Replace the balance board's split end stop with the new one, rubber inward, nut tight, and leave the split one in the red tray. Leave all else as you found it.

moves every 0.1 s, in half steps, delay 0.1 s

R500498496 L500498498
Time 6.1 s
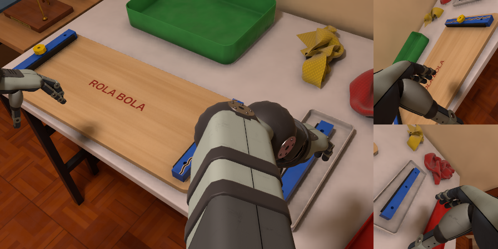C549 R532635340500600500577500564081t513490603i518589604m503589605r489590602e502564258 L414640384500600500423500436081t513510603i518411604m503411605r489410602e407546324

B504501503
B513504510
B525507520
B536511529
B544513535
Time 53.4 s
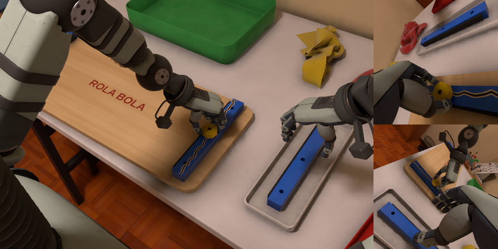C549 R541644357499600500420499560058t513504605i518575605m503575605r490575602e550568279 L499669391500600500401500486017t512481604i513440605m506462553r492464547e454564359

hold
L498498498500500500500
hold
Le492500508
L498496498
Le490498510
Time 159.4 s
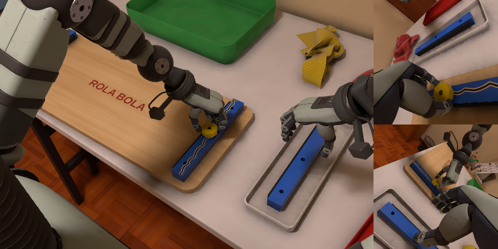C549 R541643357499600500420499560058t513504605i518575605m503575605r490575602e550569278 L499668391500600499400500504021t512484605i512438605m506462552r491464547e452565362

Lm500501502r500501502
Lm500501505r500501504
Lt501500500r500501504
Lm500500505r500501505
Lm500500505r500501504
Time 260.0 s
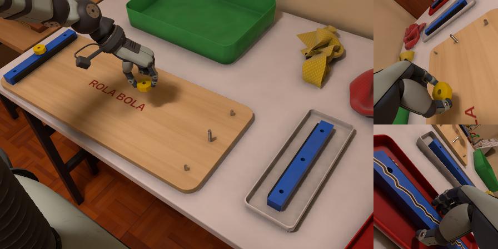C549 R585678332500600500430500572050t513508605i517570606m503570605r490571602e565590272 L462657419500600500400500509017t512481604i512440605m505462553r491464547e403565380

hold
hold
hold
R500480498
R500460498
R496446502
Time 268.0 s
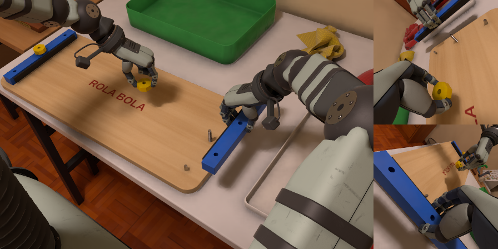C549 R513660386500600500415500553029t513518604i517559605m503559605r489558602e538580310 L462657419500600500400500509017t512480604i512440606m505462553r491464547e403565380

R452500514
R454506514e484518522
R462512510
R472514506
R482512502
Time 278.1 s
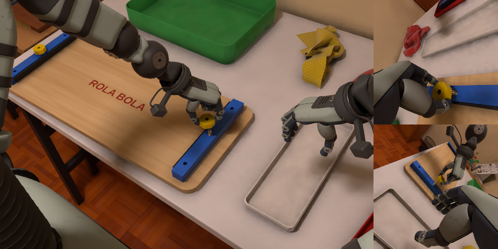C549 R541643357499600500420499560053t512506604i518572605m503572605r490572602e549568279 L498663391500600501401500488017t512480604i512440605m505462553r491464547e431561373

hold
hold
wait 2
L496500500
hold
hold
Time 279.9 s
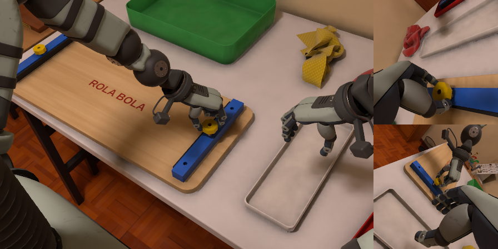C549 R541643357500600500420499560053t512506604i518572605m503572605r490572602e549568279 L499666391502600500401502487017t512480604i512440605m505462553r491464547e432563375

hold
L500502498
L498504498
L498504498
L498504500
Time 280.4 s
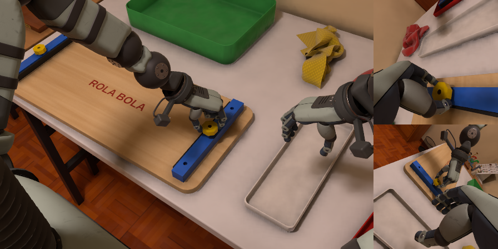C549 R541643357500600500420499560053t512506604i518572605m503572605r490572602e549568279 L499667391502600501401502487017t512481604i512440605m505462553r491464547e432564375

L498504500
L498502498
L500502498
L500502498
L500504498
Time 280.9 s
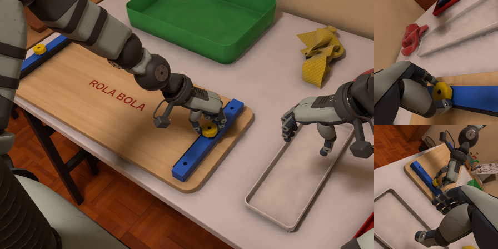C549 R541643357500600500420499560053t512506604i518572605m503572605r490572602e549568279 L499668391502600500401502487017t512481604i512441605m505462553r491464547e433564376

L498498498
hold
hold
hold
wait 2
L500500498t501494499i501506499m500500501r500500501
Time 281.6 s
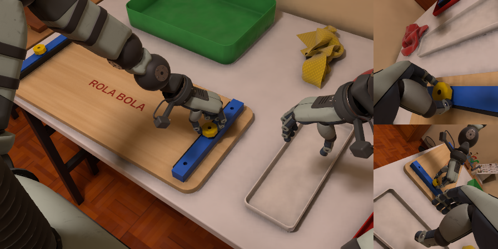C549 R541643357500600500420499560053t512506604i518572605m503572605r490572602e549568279 L499668391502600500401502487017t512481604i512440605m505462553r491464547e433564376

Lt500504500i500496500m500500502r500500502
Lt500504500i500495500r500501502
Lm500500502r500501502
Lt500502500m500500502
Lr500500502
Lt500499500i500501500m500500502
Lt500494499i500506499
Lt501488498i501513498
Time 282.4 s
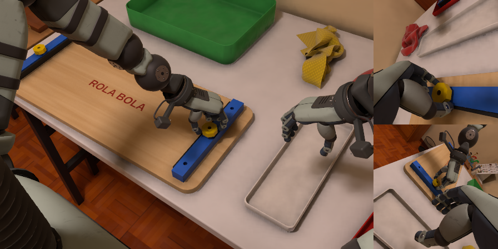C549 R541643357500600500420499560053t512506604i518572605m503572605r490572602e549568279 L499668391502600500401502487024t512485604i512436605m505462556r491465551e433565376

Lt501484497i502516497r500500501
Lt498485497i502514497m500500501
Li503514497
Lt497485497i504514497
Lt497484497i505515497
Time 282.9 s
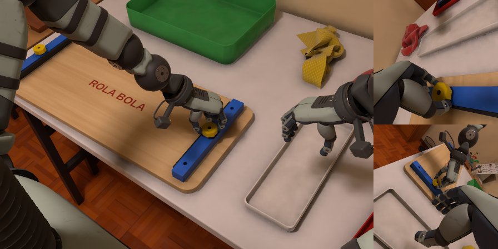C549 R541643357500600500420499560053t512506604i518572605m503572605r490572602e549568279 L499668391502600500401502487017t511481604i513441605m505462557r491465552e433565376

Lt496483498i504515497
Lt497482498i504515497
Lt498481498i502516496
Lt500481498i501516496
Lt503482498i499515496
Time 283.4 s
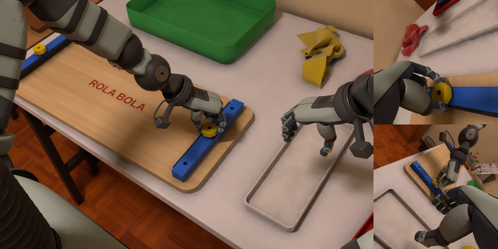C549 R541643357500600500420499560053t512506604i518572605m503572605r490572602e549568279 L499668391502600500401502487013t501479605i522444606m505462558r491465552e433564376

Lt497496500i504502500
Lt496500499i504499500
Lt496501499i503497500
Lt501503500i499495500
Lt508507500i492492500
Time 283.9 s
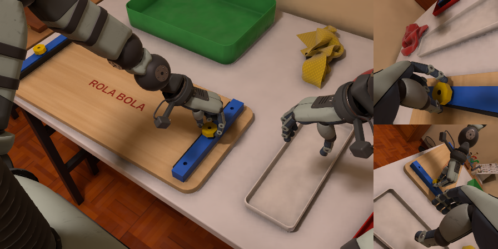C549 R541643357500600500420499560053t512506604i518572605m503572605r490572602e549568279 L499668391502600501401502487010t494476604i529446606m505462558r491465552e433564376

Lt515508501i486492500
Lt516507500i485494500
Lt512500500i490501500
Lt506491499i496509499
Lt502485497i500515497
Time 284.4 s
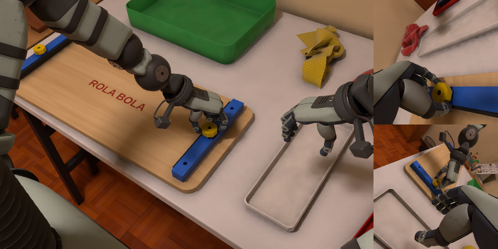C549 R541643357500600500420499560053t512506604i518572605m503572605r490572602e549568279 L499668391502600500401502487022t510484605i513437606m505462558r491465552e433565376

Lt499485497i502515497
Lt498486497
Lt498485497i503514497
Lt497485497i504514496
Lt497483497i505515496
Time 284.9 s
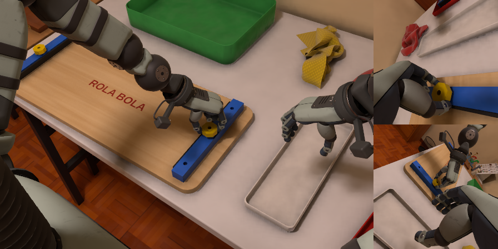C549 R541643357500600500420499560053t512506604i518572605m503572605r490572602e549568279 L499668391502600500401502487017t509481604i513441606m505462558r491465552e433565376

Lt497482497i504515496
Lt498481497i503516496
Lt500481498i501516496
Lt502481498i500516496
Lt496496500i503503500
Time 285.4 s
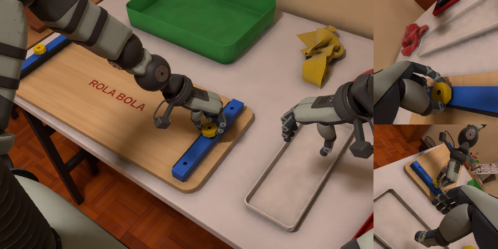C549 R541643357500600500420499560053t512506604i518572605m503572605r490572602e549568279 L499668391502600500401502487012t500478604i524445606m505462558r491465552e433564376

Lt496498500i504500500
Lt496500499i503498500
Lt499502500i501496500
Lt505506500i495493500
Lt513508501i488491500
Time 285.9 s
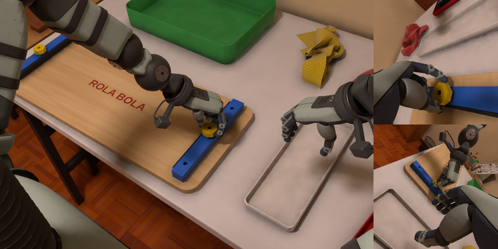C549 R541643357499600500420499560053t512506604i518572605m503572605r490572602e549568279 L499668391502600500401502487011t493477604i529445606m505462558r491465552e433564376

Lt517507500i485493500
Lt514503500i488498500
Lt508495499i494506499
Lt503487498i498514498
Lt502484497i501516497
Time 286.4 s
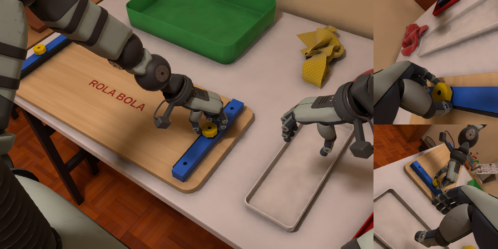C549 R541643357500600500420499560053t512506604i518572605m503572605r490572602e549568279 L499668391502600500401502487021t511483605i513438606m505462558r491465552e433564376

Lt499485497i502514497
Lt498485497i503514497
Lt498485497i504514497
Lt497484497i504515496
Lt497483497i504515496
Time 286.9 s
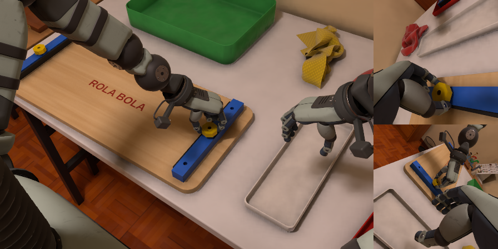C549 R541643357500600500420499560053t512506604i518572605m503572605r490572602e549568279 L499668391502600500401502487017t508481605i515441606m505462558r491465552e433565376

Lt497482497i503516496
Lt499481498i503516496
Lt500481498i501516496
Lt503481498i499515496
Lt496497500i503501500
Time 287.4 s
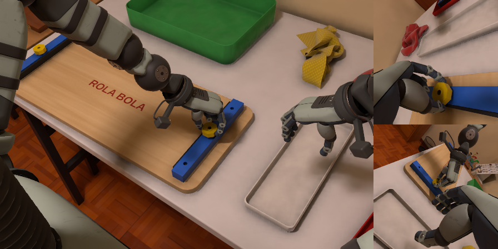C549 R541643357500600500420499560053t512506604i518572605m503572605r490572602e549568279 L499668391502600500401502487010t498477605i526446605m505462558r491465552e433564376

Lt496500499i504498500
Lt497501499i503497500
Lt502504500i498494500
Lt510507500i491492500
Lt516508501i485492500
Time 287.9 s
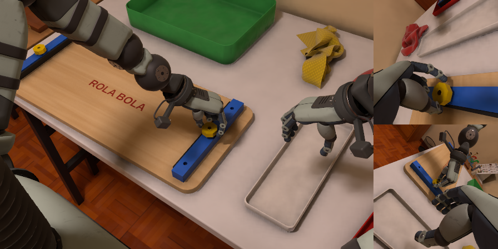C549 R541643357499600500420499560053t512506604i518572605m503572605r490572602e549568279 L499668391502600500401502487013t495478604i528442605m505462558r491465552e433565376

Lt516505500i486496500
Lt510498500i491503500
Lt505490498i497511498
Lt502485497i500516497
Lt499485497i502515497
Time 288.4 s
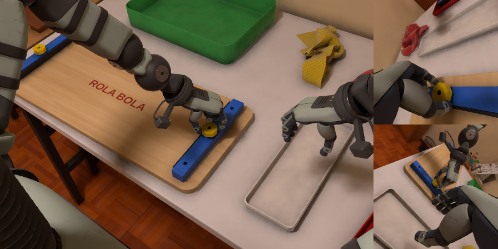C549 R541643357500600500420499560053t512506604i518572605m503572605r490572602e549568279 L499668391502600500401502487018t511482604i512441605m505462558r491465552e433564376

hold
Lt498485497i504514497
Lt497484497i504514496
Lt497483497i505515496
Lt497482497i504515496
Lt499481498i503516496
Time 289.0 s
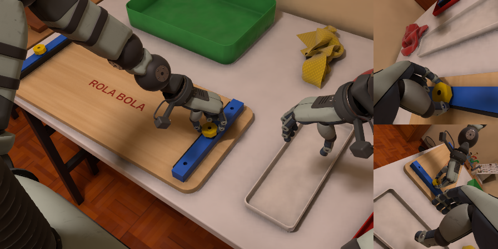C549 R541643357500600500420499560053t512506604i518572605m503572605r490572602e549568279 L499668391502600500401502487016t505480604i519442606m505462558r491465552e433565376

Lt500481498i500516496
Lt502482498i498516496
Lt497496500i503503500
Lt496499500i505500500
Lt496500499i504498500
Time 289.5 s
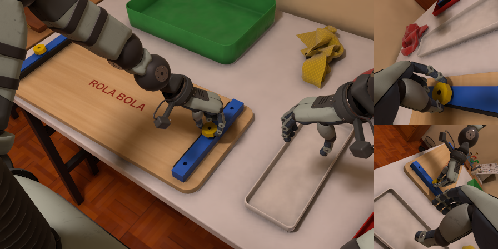C549 R541643357500600500420499560053t512506604i518572605m503572605r490572602e549568279 L499668391502600500401502487010t496477604i527446606m505462558r491465552e433564376

Lt500502500i501496500
Lt507506500i494492500
Lt514508501i487491500
Lt516507500i484493500
Lt512502500i488499500
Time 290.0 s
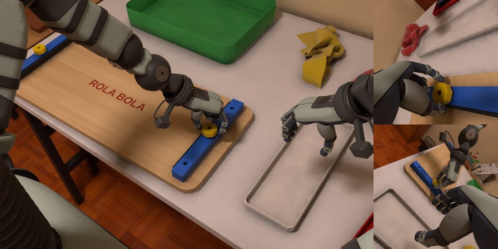C549 R541643357500600500420499560053t512506604i518572605m503572605r490572602e549568279 L499668391502600501401502487020t502483605i521437606m505462558r491465552e433565376

Lt507493499i495508499
Lt503486498i499515498
Lt502484497i501516497
Lt499485497i502514497
Lt498485497
Lt497485497i504514496
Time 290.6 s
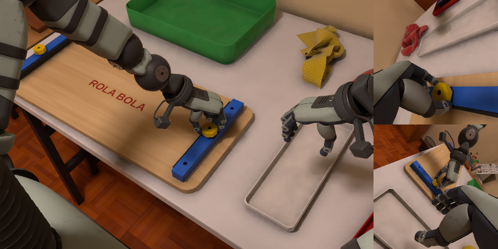C549 R541643357500600500420499560053t512506604i518572605m503572605r490572602e549568279 L499668391502600500401502487018t510481605i512441606m505462558r491465552e433565376

Lt497484497i505515496
Lt497483497i505515496
Lt498482497i504516496
Lt500481498i502516496
Lt501481498i500516496
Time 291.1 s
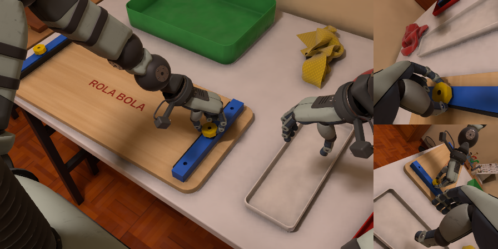C549 R541643357500600500420499560053t512506604i518572605m503572605r490572602e549568279 L499668391502600500401502487014t502479604i521443606m505462558r491465552e433565376

Li497515496
Lt496498500i503501500
Lt496500499i504498500
Lt498502500i503497500
Lt504505500i497493500
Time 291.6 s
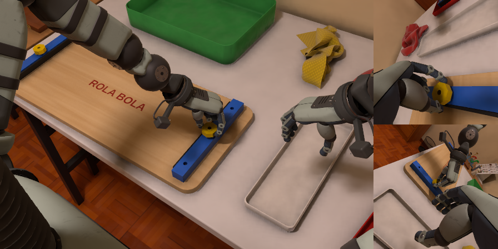C549 R541643357500600500420499560053t512506604i518572605m503572605r490572602e549568279 L499668391502600501401502487010t495477604i528446606m505462558r491465552e433564376

Lt511508500i489492500
Lt516508500i485492500
Lt514504500i487497500
Lt509496499i493504499
Lt504488498i498512498
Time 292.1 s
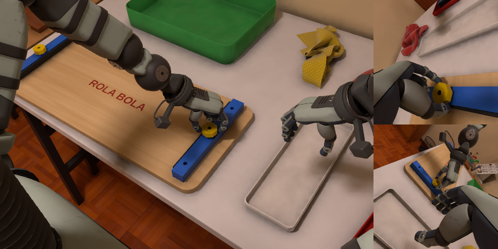C549 R541643357500600500420499560053t512506604i518572605m503572605r490572602e549568279 L499668391502600500401502487023t508484604i516436606m505462558r491465552e433564376

Lt502484497i500516497
Lt499485497i502514497
Lt498486497
Lt498485497i504514497
Lt497484497i504515496
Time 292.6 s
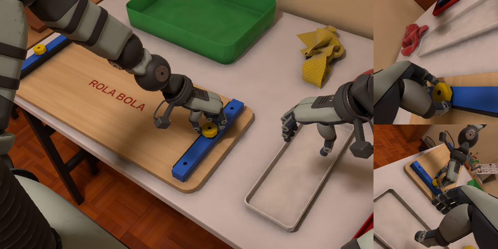C549 R541643357500600500420499560053t512506604i518572605m503572605r490572602e549568279 L499668391502600500401502487017t509481604i514441605m505462558r491465552e433565376

Lt497483497i504515496
Lt497482498i503516496
Lt499481498i502516496
Lt501481498i501516496
Lt503481498i499515496
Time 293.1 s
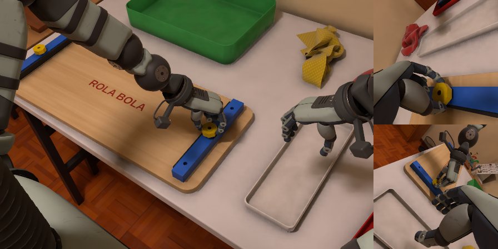C549 R541643357500600500420499560053t512506604i518572605m503572605r490572602e549568279 L499668391502600500401502487012t500478605i523444605m505462558r491465552e433564376

Lt497496500i504502500
Lt495499499i504499500
Lt496501499i503498500
Lt501504500i499495500
Lt508508500i492492500
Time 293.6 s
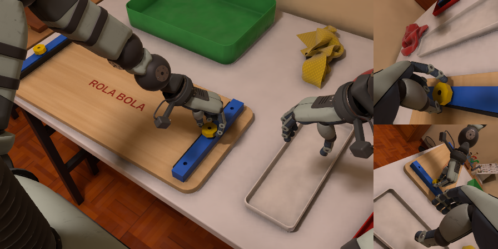C549 R541643357499600500420499560053t512506604i518572605m503572605r490572602e549568279 L499668391502600500401502487010t493476604i529445605m505462558r491465552e433564376

Lt515508501i486492500
Lt516506500i485494500
Lt511500500i490501500
Lt506491499i496509499
Lt503485497i500515497
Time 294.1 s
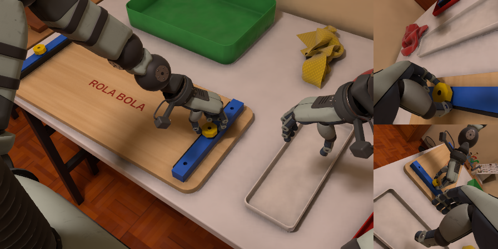C549 R541643357500600500420499560053t512506604i518572605m503572605r490572602e549568279 L499668391502600500401502487021t510484604i513437606m505462558r491465552e433564376

Lt499485497i502515497
hold
Lt498485497i503514497
Lt498485497i504514497
Lt497483497i505515496
Lt497482497i504515496
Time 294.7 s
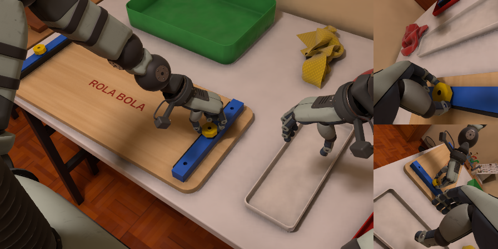C549 R541643357500600500420499560053t512506604i518572605m503572605r490572602e549568279 L499668391502600500401502487017t508481604i515441606m505462558r491465552e433565376

Lt498482498i503516496
Lt500481498i502516496
Lt502481498i500516496
Lt496495500i503503500
Lt496498499i504500500
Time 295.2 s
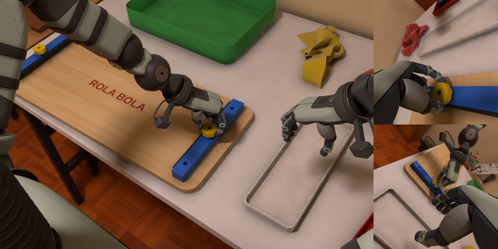C549 R541643357500600500420499560053t512506604i518572605m503572605r490572602e549568279 L499668391502600500401502487010t498477604i526446605m505462558r491465552e433564376

Lt496500499i504498500
Lt499502500i502497500
Lt505506500i495493500
Lt513508501i488492500
Lt517507500i484493500
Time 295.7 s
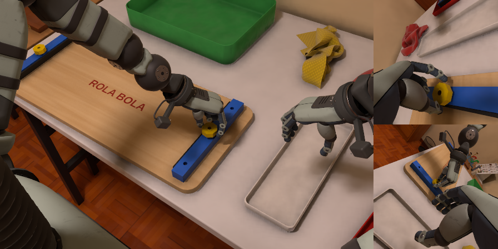C549 R541643357499600500420499560053t512506604i518572605m503572605r490572602e549568279 L499668391502600500401502487013t494478604i529443606m505462558r491465552e433564376

L498500498t514503500i488498500
Lt508495499i494506499
Lt503487498i498513498
Lt502484497i501516497
Lt499485497
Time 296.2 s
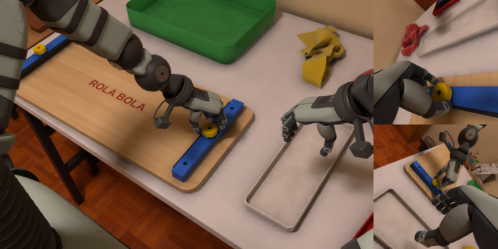C549 R541643357500600500420499560053t512506604i518572605m503572605r490572602e549568279 L499669391502600500401502487019t511482604i513440605m505462558r491465552e433565376

Lt498486497i503514497
Lt498485497i504514497
Lt497484497i505515496
Lt497483497i504515496
Lt497482498i503516496
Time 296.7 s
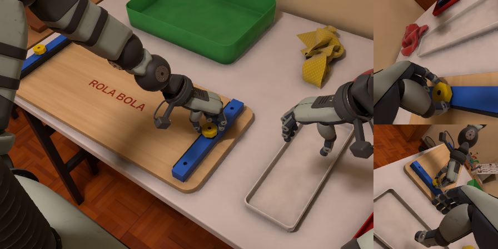C549 R541643357500600500420499560053t512506604i518572605m503572605r490572602e549568279 L499669391502600500401502487016t506481604i518442606m505462558r491465552e433565376

Lt499481498i502516496
Lt501481498i501516496
Lt503481498i498515496
Lt496497500i503501500
Lt496500499i504498500
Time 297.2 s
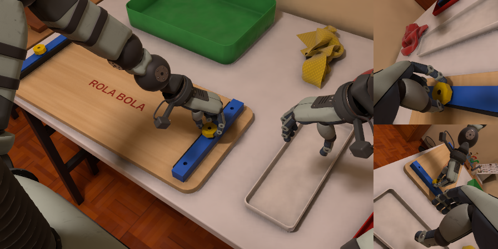C549 R541643357500600500420499560053t512506604i518572605m503572605r490572602e549568279 L499669391502600500401502487009t497476604i527447605m505462558r491465552e433565376

Lt497501499i503497500
Lt502504500i498494500
Lt510508501i491492500
Lt516508501i485492500
Lt516505500i486496500
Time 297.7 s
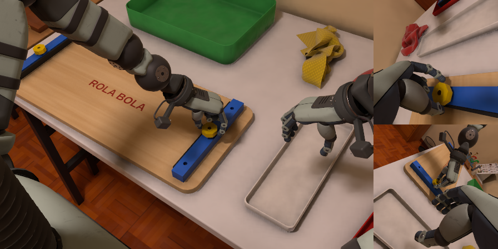C549 R541643357499600500420499560053t512506604i518572605m503572605r490572602e549568279 L499669391502600500401502487018t499481605i524439606m505462558r491465552e433565376

Lt510498499i491503499
Lt505490498i497511498
Lt502485497i500515497
Lt499485497i502515497
Lt498485497
Lt498485497i504514497
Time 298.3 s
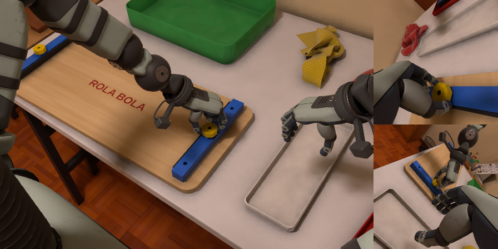C549 R541643357500600500420499560053t512506604i518572605m503572605r490572602e549568279 L499669391502600500401502487018t511482604i512440605m505462558r491465552e433565376

Lt497484497i504514497
Lt497483497i504515496
Lt498482497i504516496
Lt498481498
Lt500481498i502516496
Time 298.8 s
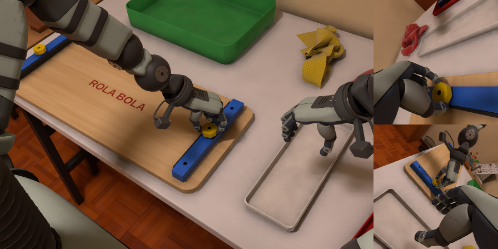C549 R541643357500600500420499560053t512506604i518572605m503572605r490572602e549568279 L499669391502600500401502487015t504480604i519442605m505462558r491465552e433565376

Lt502481498i499516496
Lt497496500i504503500
Lt496499499i504500500
Lt496500499i503498500
Lt500502500i500496500
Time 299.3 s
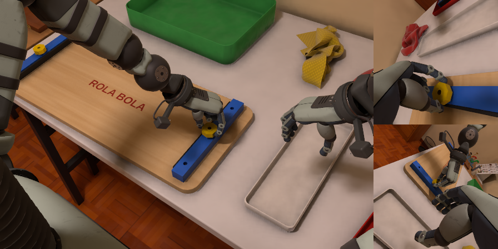C549 R541643357500600500420499560053t512506604i518572605m503572605r490572602e549568279 L499668391502600501401502487010t495477604i528446605m505462558r491465552e433565376

Lt507507500i494492500
Lt514509501i487491500
Lt517507500i485493500
Lt513501500i489499500
Lt507493499i495508499
